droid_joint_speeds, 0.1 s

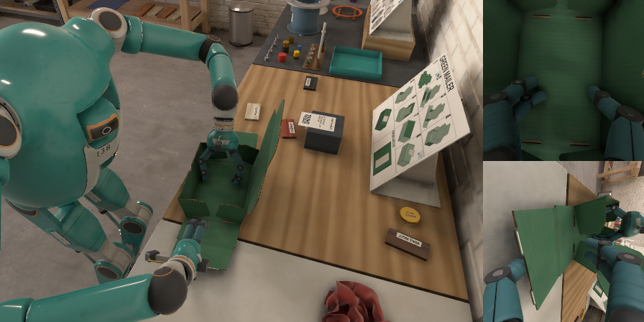R joints 43 68 -28 97 119 -69 -75, 454 -210 47, -4 79 -61, -4 61 79, 66, tips 0 -43 145, 12 41 146, -12 41 146. L joints 75 51 -59 111 78 -67 73, 446 28 22, 3 -44 -90, -100 -3 -2, 70, tips 0 47 146, 12 -46 147, -12 -35 144. Torso joints 431. Base. Camera 631 -620 742, -14 71 -70, 98 20 1

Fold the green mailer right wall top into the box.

[0.02, 0.00, 0.01, -0.01, 0.01, -0.01, 0.00, 0.48, 0.000, 0.011, 0.000, 0.000, 0.000, 0.000, 0.000, 0.000, 0.000, 0.01, 0.00, 0.00, 0.00, 0.00, 0.00, 0.00, 0.34, 0.000, 0.000, 0.000, 0.000, 0.000, 0.000, 0.000, -0.028, -0.005, -0.002, 0.000, 0.000, 0.00]
